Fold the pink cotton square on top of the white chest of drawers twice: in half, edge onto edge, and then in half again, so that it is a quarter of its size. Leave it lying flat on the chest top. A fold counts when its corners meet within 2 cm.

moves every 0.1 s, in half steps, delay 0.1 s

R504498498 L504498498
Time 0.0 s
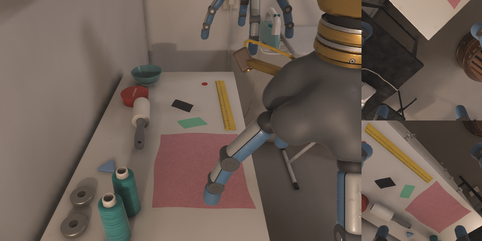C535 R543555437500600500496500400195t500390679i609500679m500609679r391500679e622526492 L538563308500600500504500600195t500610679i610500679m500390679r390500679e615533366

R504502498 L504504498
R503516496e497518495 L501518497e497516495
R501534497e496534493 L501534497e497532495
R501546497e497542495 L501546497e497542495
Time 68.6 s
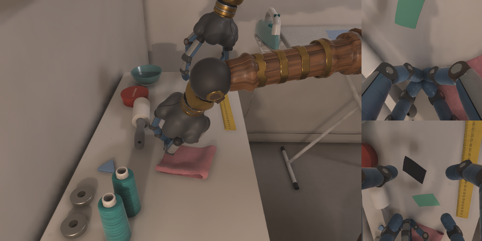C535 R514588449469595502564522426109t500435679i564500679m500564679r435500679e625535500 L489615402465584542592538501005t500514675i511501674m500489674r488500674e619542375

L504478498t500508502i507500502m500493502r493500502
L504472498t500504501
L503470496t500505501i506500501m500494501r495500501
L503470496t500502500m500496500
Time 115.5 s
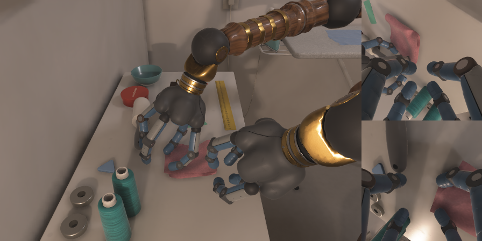C535 R484611382456587478578526443075t500453679i546499678m500547679r453500679e606544451 L522597352454574549576561479032t500526679i526500679m500474679r474500679e632547388

Ri514503502
Ri512503503
hold
Ri511503503
hold
R504506498504500503500
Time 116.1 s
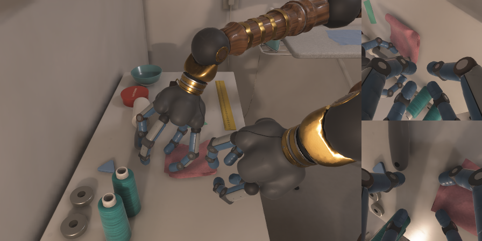C535 R484611382455587479578526443080t500450679i550500678m500550679r451500679e606543450 L522597352454574549576561479032t500526679i526500679m500474679r474500679e632547388

R504506498508500503500
R504506498i511503503
Rt500498500i513503503m500502500r498500500
R504504498
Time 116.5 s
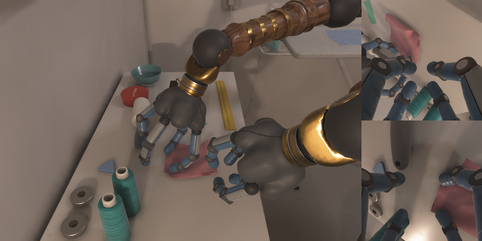C535 R484611382455587483578529445080t500450679i551500678m500550679r451500679e605542449 L522597352454574549576561479032t500526679i526500679m500474679r474500679e632547388

R503504496500500500500t500497500i514503503m500503500r497500500
R500504496i515503503m500503500r497500500
R500504496t500498500i515503502m500503500r497500500
R502506495t500497500i517502502m500504500r496500500
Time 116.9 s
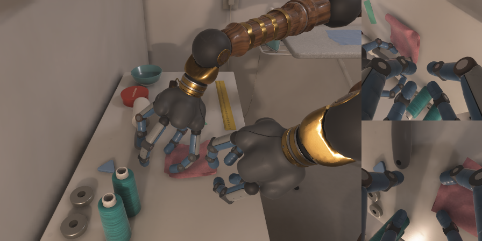C535 R484610381455588483578530445085t500447679i553501679m500552679r448500679e605542448 L522597352454574549576561479032t500526679i526500679m500474679r474500679e632548388

R503506496501500502500
Rm500502500
hold
R503506501
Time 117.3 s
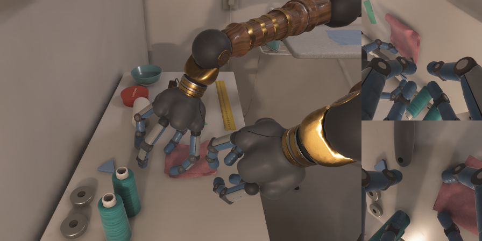C535 R484610380454588484578531445092t500444679i556500679m500556679r444500679e605542447 L522597352454574549576561479032t500526679i526500679m500474679r474500679e632548388

Ri514502501 L502498499
R503506501497502499500t500502500i504501501m500497500r503500500
R503506505493502499500t500503499i497500499m500496499r505500499
R505506509490500498500t500506499i490500498m500491498r510500498
R505506509491500500500t500510498i485501497m500486497r514500497
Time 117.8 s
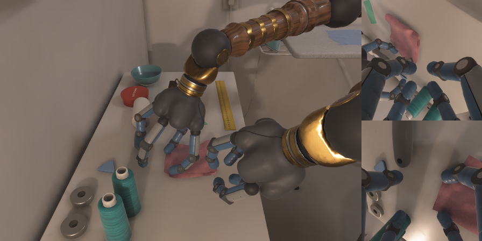C535 R484610381455587482578529444087t500446678i554499678m500553678r447500679e605542447 L522597352454574549576561479032t500526679i526500679m500474679r474500679e632548388

R505504504496500500500t500507499i490501499m500490498r509500498
R506500503497500499500t500508498i490501498m500489497r510500497
R506496503t500500502i503500503m500502503r498500503
R505498504498500501500t500498501i503500502m500503502r498500502
